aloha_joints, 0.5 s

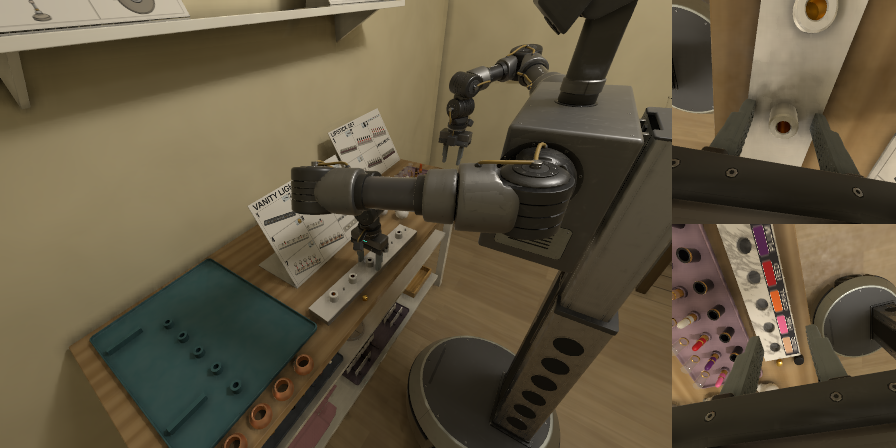R joints 116 68 -121 130 -78 3 62, 373 -421 181, 0 0 -100, -100 4 0, 45. L joints 86 17 -114 109 -67 -12 -95, 434 130 36, 0 0 -100, 100 -9 0, 58. Torso joints 767. Base. Camera 65 755 722, 50 -63 -59, -81 -58 -7
[1.501, 0.301, -1.988, 1.902, -1.174, -0.202, -1.657, 0.53, 2.022, 1.185, -2.113, 2.277, -1.370, 0.046, 1.091, 0.41, 0.767, 0.000, 0.000, 0.000]

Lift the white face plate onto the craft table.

[1.503, 0.299, -1.986, 1.907, -1.177, -0.202, -1.650, 0.53, 2.023, 1.185, -2.113, 2.277, -1.370, 0.047, 1.091, 0.41, 0.767, 0.000, 0.000, 0.000]
